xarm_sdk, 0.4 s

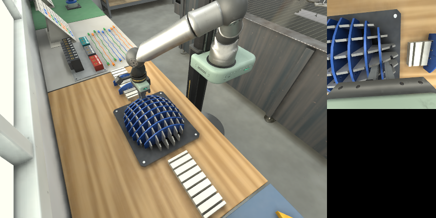R 74 -519 79, 0 0 -100, -100 -1 0, 16. Base. Camera 662 -721 674, -59 32 -74, 49 87 -2
arm.set_servo_cartesian([74.0, -518.7, 79.5, -179.7, 0.2, -89.5])
arm.set_gripper_position(120)
base.move(0.0, 0.0, 0.0)

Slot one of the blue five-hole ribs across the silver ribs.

arm.set_servo_cartesian([50.2, -516.3, 132.7, -179.8, 0.0, -89.4])
